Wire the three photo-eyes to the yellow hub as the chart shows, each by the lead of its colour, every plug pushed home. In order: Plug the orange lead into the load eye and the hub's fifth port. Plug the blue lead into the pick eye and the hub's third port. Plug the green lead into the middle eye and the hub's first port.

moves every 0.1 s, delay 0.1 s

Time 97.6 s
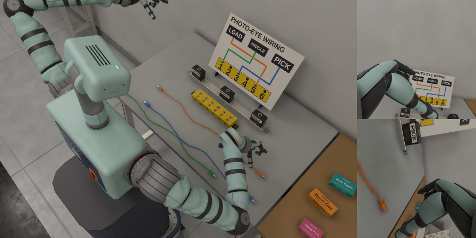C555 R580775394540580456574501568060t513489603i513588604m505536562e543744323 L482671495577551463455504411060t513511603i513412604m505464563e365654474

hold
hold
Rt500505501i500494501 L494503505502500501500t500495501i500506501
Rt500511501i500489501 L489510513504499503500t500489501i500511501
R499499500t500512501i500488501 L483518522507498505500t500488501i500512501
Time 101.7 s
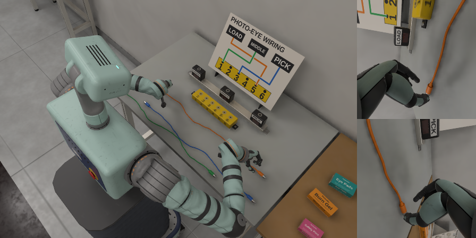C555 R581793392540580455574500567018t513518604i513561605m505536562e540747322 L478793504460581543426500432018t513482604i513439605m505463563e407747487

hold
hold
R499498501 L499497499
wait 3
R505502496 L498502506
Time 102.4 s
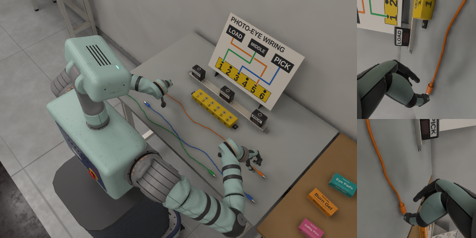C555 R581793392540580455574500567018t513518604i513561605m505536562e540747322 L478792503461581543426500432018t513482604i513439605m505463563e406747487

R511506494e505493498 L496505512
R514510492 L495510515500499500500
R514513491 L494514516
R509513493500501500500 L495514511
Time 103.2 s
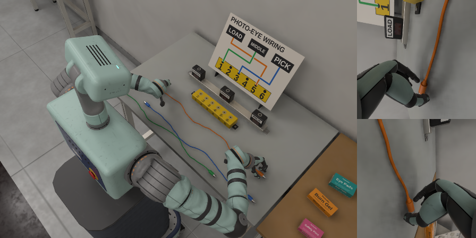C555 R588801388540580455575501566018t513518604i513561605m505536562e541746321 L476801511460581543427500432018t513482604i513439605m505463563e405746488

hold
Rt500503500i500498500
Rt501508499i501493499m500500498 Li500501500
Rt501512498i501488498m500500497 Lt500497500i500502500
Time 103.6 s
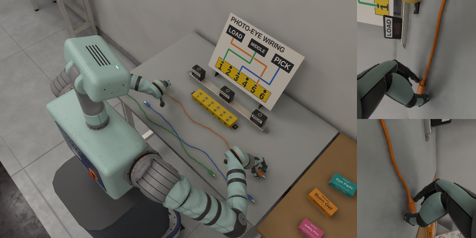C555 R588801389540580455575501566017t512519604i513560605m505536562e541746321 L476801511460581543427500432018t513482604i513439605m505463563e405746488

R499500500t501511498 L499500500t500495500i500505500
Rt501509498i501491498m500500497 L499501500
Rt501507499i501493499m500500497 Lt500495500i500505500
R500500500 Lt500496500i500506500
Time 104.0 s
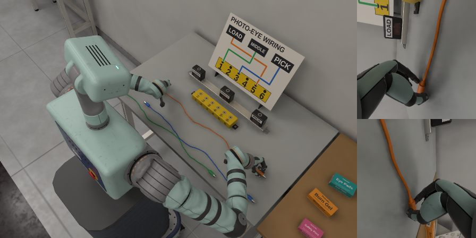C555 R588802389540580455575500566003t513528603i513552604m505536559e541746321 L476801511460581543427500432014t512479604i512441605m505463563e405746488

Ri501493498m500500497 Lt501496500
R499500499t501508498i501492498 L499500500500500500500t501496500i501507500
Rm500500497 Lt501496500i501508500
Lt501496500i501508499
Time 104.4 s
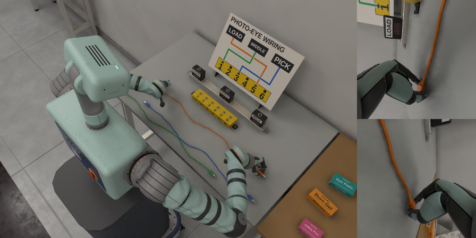C555 R588801389540580455575500567002t513529603i513551604m505537556e541746322 L476801511460581543427501432008t512474604i512444606m505463563e405746488

Rt501509498i501491498 Lt500496500i501509499
Rm500501499 Lt500496500i501510499
Lt500498499i501506498
Rt501510497i501490497m500501499 Lt501493497i502510496m500500498
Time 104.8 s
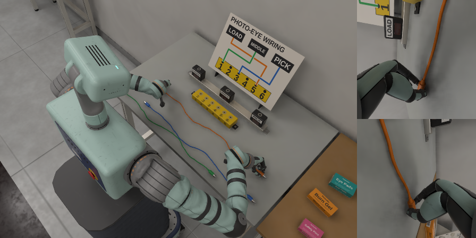C555 R588801389540580455575500567002t513529604i513551605m505537554e541746322 L476801511460581543427501432003t512472605i513448607m505463563e405746488

R500499499t501512496i502488496 L499500499t502488495i503514494m500500497
R499493500502500502500t502513496i503487495 L500494498498499498500t502484494i503517493
R497485502504500503500t502514495i503485494 L501486497496499496500m500500497e496493505
R493477506507501505500t501510497i501490497 L503477497494499493500t502487496i502514495m500500497
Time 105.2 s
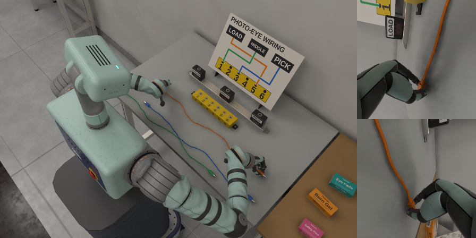C555 R588800389538582457575500567002t513529604i514551605m505538553e541746321 L476800511462583541428501431002t513471604i513450605m505463560e405746488

R489472511511502507500t501505499i500494499 L506471498492498490500t501491497i502509497
R486475517513502509500e504495501 L509474501491498488500t501493498i501507498m500500497
R484479523514503510500t501507498i501492497e503498506 L511479504490498486500
R483482526514503510500t501506498i501494497 L513482506489497486500m500500497
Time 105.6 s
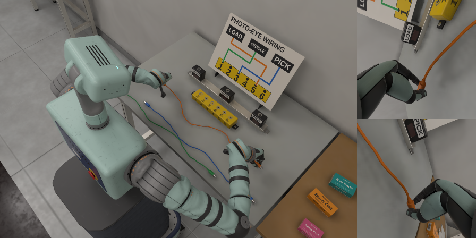C555 R583790396527592471577498564003t513528604i514551606m505538553e542743319 L480790510475592529430503429003t513472604i513450606m505463557e402741491

R482482527515502510500 L513483508489497486500
R482482526515502510500i501494498 L513483508489498486500m500500498
R481483526515503510500 L513482507489498486500t501492498i501509498m500499498
R481483527515503510500 L513482507489497486500i501508498
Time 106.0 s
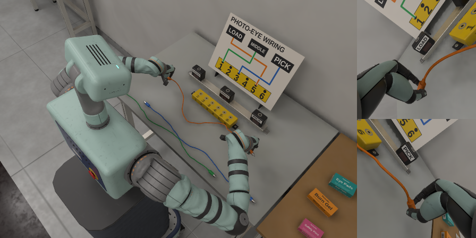C555 R575783409512599491580496560003t513528604i514551605m505538553e542745323 L487783513494599512433505426003t513472604i513450606m505463554e400738493

R480482527515502510500t501507498 L512483508489497486500
R481483526514502509500t501509498i501491498 L511483508489498485500
R481484525515502509500t501510497i501490497 L511483508490498485500i501509497
R481485526515502510500t502512496i502488496 L512483508490497486500t501490497i502511496
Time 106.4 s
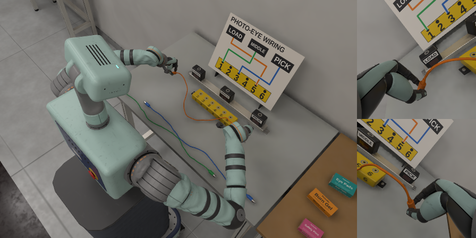C555 R566776422497599513583495556003t513529604i513551605m505538553e541748328 L494776516516599495438506422003t513472604i513450606m505462553e398735494

R482485526515503510500t502513496i502486495 L512483507489497486500t501488496i502512495
R482485525515503510500t502514495i503485494 L512484506489498485500t501492498i501507498
R481485525515502510500i502485494e494508513 L512485507489498485500t501491497i501508497
R481484525515502510500e493508513 L512485507489497486500t502490497i502510497e503499501
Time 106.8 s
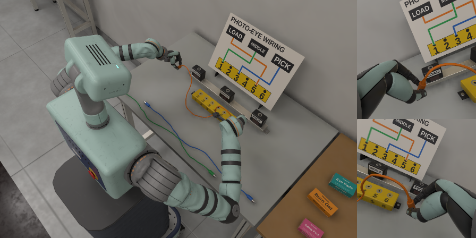C555 R558769434484592536586495552002t513529604i514550605m505538553e538752334 L500769519536591480442505419003t513472604i513450606m505462553e398735494

R482485525515502510500e491510514 L513485507490497486500t502488496i502512496
R485491526515502510500 L515487509490498486500t501493498i501508498
R489498527515503509500 L519491510490498486500t501492497
R500510530514503509500 L526497511490497487500t501490497i501510497
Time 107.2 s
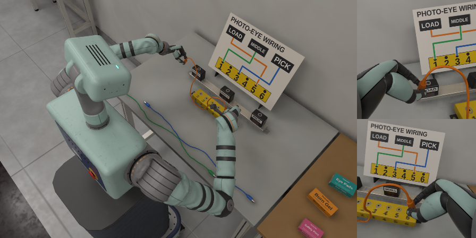C555 R551764447472578556588497548002t513529604i513550605m505538553e534757340 L508763523555577467446503416003t513472604i513450606m505462553e400735494

R510522533513502509500 L531505512491497488500t501488497i502512496
R515528532512502507500 L533510511492498489500t502487496i503514495
R515530527510502506500 L530514509493498490500t502486495i503516494
R509528516507502504500 L519518506496498494500t502484494i503517493
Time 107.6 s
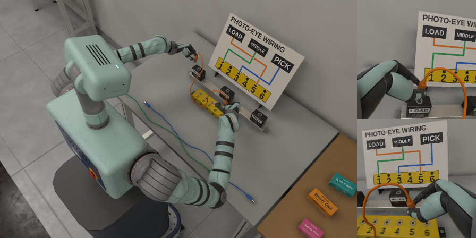C555 R555774462465563570589500545002t513529604i513550605m505538553e529760349 L522766528568560459449500414002t513471604i514450606m505462553e412739492

R503526506504501501500 L509521503499499497500
R500519501 L502517500
R499512498t501512496i502488496 L500511498t502485494
R500506498500501500500t501510496i502490496 L499505498t502487496i501514495
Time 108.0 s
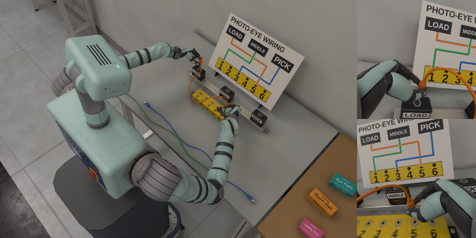C555 R556784466464558573590500544002t513529604i513550605m505538553e527761353 L526774529571556458450500414002t513471604i515450606m505462553e421742488

Rt500505498i501494498 L499501499t502492498i500509497m500500499
R500499499 Lt502493498i500507498
hold
Rt501507498 Lm500500501
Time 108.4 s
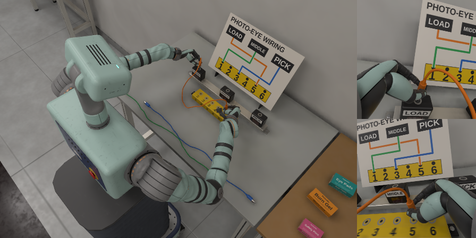C555 R557785465464558573590500544003t512528604i513550605m505538553e526761353 L526775529571556458450500414003t513472604i513450606m505462552e421743487

hold
L499497498
L499497497
hold
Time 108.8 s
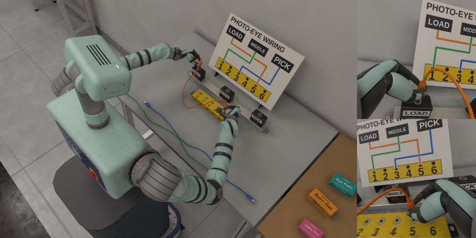C555 R556785465465558573590500543003t512528604i513550605m505538553e526761353 L526775529571556458450500414003t513472604i513449606m505462553e421743487

hold
hold
R499500498501500503500 L499499499499500499500
R498501498502500505500 L498500499498500498500
R498502499503500506500 L498501498498500497500
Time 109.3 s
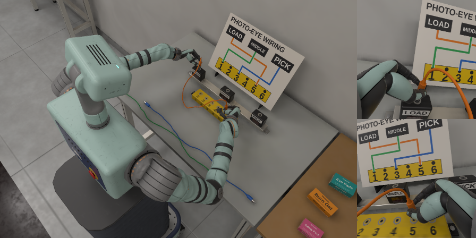C555 R556786465463557574590502543003t512528604i513550605m505538553e526761353 L526775529572556458450500414003t513472604i513449606m505462553e421743487

R498503499503500506500 L498503498498500497500
R498504498502500504500 L498504498
R499504498 L499503499499499499500
R499502499 L499502499
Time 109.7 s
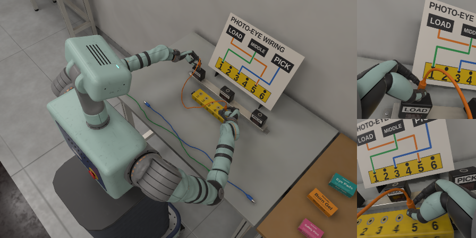C555 R556787465459551576590507544003t512528604i513550605m505538553e526761352 L525777529573552456450499414003t513472604i513449606m505462553e421745486

R499501499 L499501499500500500500
Rt502508498m500500501
Rt502509498i501492498 Lt501491497i501510497
Rt502511497i501491497 Lt501489496i501511496
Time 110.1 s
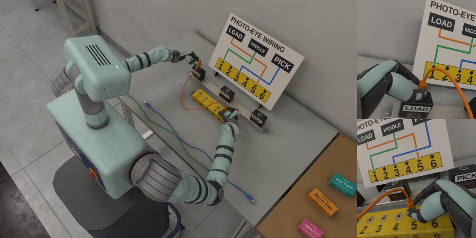C555 R555788465459551576590507544003t513528604i513550605m505538553e526761352 L525778529574551457450499413003t514472604i514449606m505462553e422745485

Rt502512496i502489496m500500499 Lt501488496i501513495m500500499
Rt501513495i502487495 Lt501486495i502514494
Rt502518493i503483493 Lt502482493i503519492
R499500499t503525488i504475488 Lt503473488i505526487
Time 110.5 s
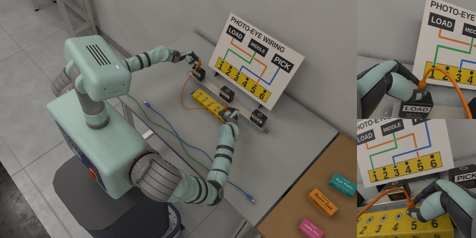C555 R556788465459551576590507544002t513529604i514550605m505537553e527761352 L525778529574552457450499413003t514471604i513450606m505462553e422745485

Rt503526488i505475487 L500500498t503472486i505527486
R498500499i504474487
R499501499i504474487 L499501498i505528486
R499504499 L499503498
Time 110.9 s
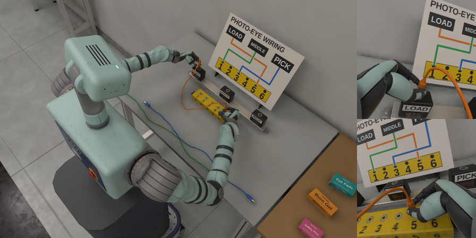C555 R555788465459551576590507544001t513530604i514550605m505537552e526761352 L525778529574552457450499413001t514470604i514450605m505462552e422745485

R499505499 L500504498
R499506500 L500506499
R499508500 L500507499t502475488i505529485
R500509500 L499509499
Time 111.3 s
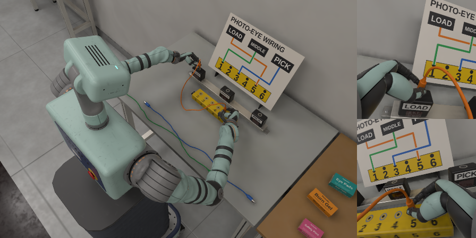C555 R555789465459550576590507544001t513529604i514550605m505537552e526761352 L525779529574551457450499413001t515469603i514449606m505462552e423746485

R500509500 L499510499
R499507500
hold
hold
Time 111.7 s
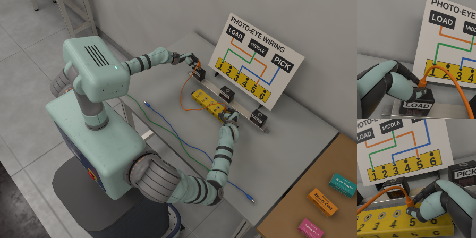C555 R555791465459550576590506544001t515530604i515550605m505537552e527761353 L525780529575551457450500413001t515469603i514449606m505462552e424746484

R499502499 L500503499
R499499499 L500499499
R498497499 L500497499
R498496499 L500496499
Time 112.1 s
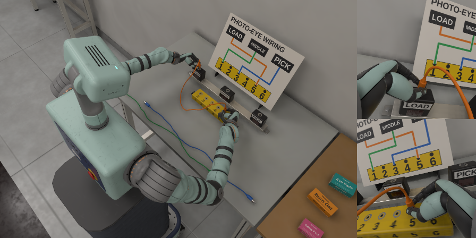C555 R556791465459550576590507544001t514530604i514550605m505537552e526761352 L525780529574551457450499413001t515470604i514449606m505462552e423746484

hold
R499497498
Rt504523489i504476488
Rt504525488i504474486 Lt502480492i504523490
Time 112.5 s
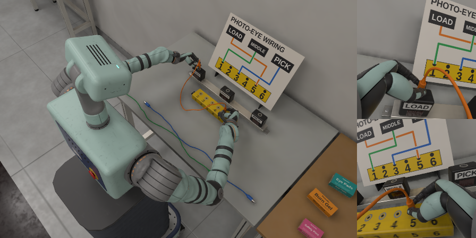C555 R555790465459551576590507544001t512530604i514550605m505537552e526762352 L525780529574552457450499413001t513470604i513450606m505462552e422746485

Rt503520492i503479491 Lt501488496i502515495
R499498499t501507498i501493498 L499499498t500496499i500505499
R499499499t500499500i500501500 Lt500500499i500499500
R500498498t500499500i500501500 L498499499t500501500
R501497496t500498500i500501500 L497498500t500501500i500499500
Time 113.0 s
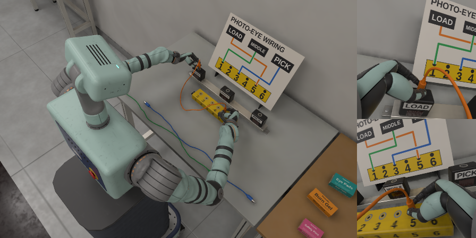C555 R555790465459551576590507544003t512529604i514552605m505537552e526761352 L525780529574552457450499413004t513472604i513448606m505462552e422746485

R503494491t500498500i500501500 L492494502t500502500i500498499
R505489486t500493500i500505500m500500502 L486488505t500505500i500495499m500500501
R505480481497499498500t500491500i499507500m500499505 L480479506502501502500t500509500i500492499m500500502
R503473476494498496500m500499507e513492479 L477471505505501505500m500501506
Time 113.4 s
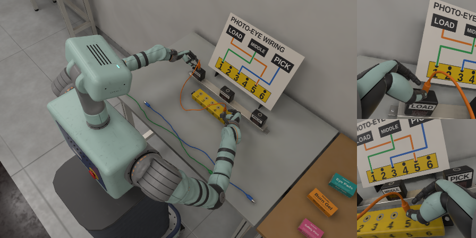C555 R557787460459552575590507544009t512525604i514555605m505537553e527761348 L521777531573552457450499413009t513475604i513445605m505462553e419745486

R500465474491498493500i499504500m500499506e516489479 L475464501507502509500m500500505
R496460474488497491500m500500505 L475460496509503512500m500500505
R496465473486497490500t501499501 L476466491510503513500m500500505
R499474471486497490500 L477476487510503513500
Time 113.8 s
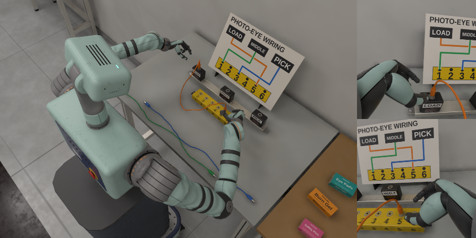C555 R557772449464567565589504546017t512519604i513560606m505536560e533757339 L510762531564567462448502415017t513481604i513439605m505463559e405737494

R502486469486496490500m500500501 L480489481510503513500m500501503
R503495467485496490500m500500501 L483500476511503514500
R504501465485496490500 L483505474511503514500
R503503465485496490500 L482508473510504514500
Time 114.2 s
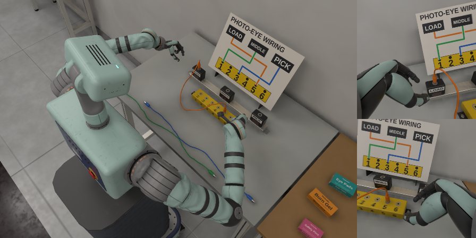C555 R558768435473584547587500549017t513518605i513561606m505536562e539751331 L501760524547584473444505417017t513481604i513439605m505464562e396730497

R502503466485497490500 L483508474510504514500
R502503467485497490500 L484507474510503514500
R503503467485497490500 L484508473510503514500
R504504466485497489500 L484510473510503514500
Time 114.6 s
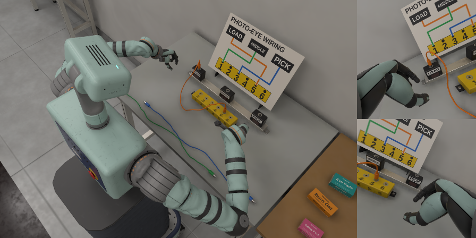C555 R560771419485595526585498553017t513518605i513561606m505536562e542745322 L492764513528595486440506421017t513482604i513439605m505464562e391728497

R503505466486496489500 L484509474511503514500
R502505467485497490500 L484508473511503514500
R503504467485497490500 L483508473510503514500
R504504466485497490500 L483509474510503514500
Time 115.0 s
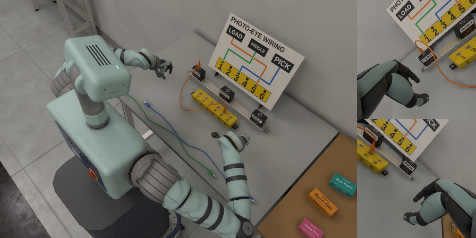C555 R561773404500600504582497558017t513518605i513561606m505536562e543739314 L484769502508600502435507424017t513482604i513439605m505464562e391729497

R504505466485497490500 L483509474510503515500
R503505466486497490500 L483509474510503515500
R502505467486497490500 L484510474510503514500
R502506468485497490500 L483512474511502514500
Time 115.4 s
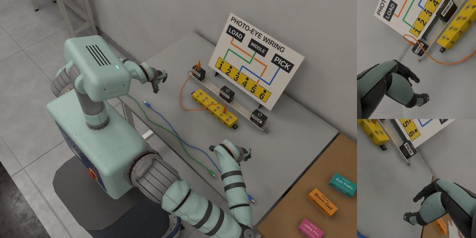C555 R564776388516597483578498562017t513518605i513561606m505536562e542734307 L476773492488598518431505428017t513482604i513439605m505464562e395732496

R503511470486498490500 L483516476510502514500
R503518472487498490500 L484522479509503513500e512520488
R503525474488498491500 L485530482509503512500e508521487
R504529476489498492500 L486534485508502511500e505521485
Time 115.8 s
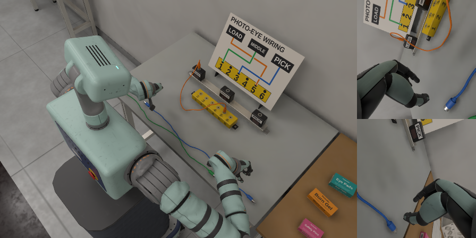C555 R566783375531588465575499566017t513518605i513561606m505536562e540732301 L469781483472590533428502431017t513482604i513439605m505464562e400740492

R503524481492498494500 L489528489506501508500e504517487
R501516487495499496500 L493519493504501505500e503511491
R500508493497500498500 L496510496502501503500e502506496
hold
